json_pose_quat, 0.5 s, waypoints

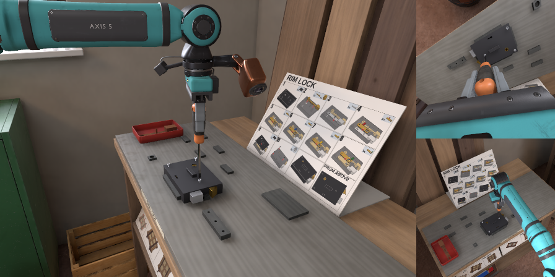R 716 -74 213, -1 0 -100, 23 97 0, 33. Camera 464 -708 478, 37 84 -41, 92 -40 0
{"arm": {"position": [0.716, -0.074, 0.213], "rotation": [0.003, -0.116, -0.993, 0.001], "gripper": 0.033}}

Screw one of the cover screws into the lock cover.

{"arm": {"position": [0.714, -0.076, 0.214], "rotation": [0.001, 0.442, -0.897, 0.001], "gripper": 0.023}}
